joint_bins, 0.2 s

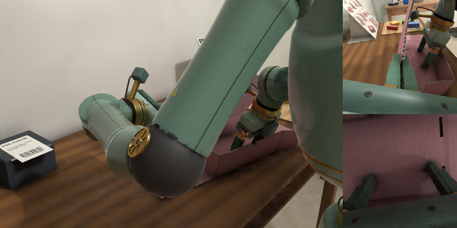R joints 8 -3 -52 98 21 -103 70, 331 43 18, 34 9 -94, 24 -97 -1, 89. L joints -9 39 1 99 142 -81 -88, 359 234 154, 26 -94 -19, -93 -20 -32, 2. Torso joints 389. Base. Camera -317 619 463, 81 -44 -38, -48 -88 0

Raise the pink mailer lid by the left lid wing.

128 128 128 128 128 128 128 208 124 128 131 132 123 128 123 0 128 128 128 128
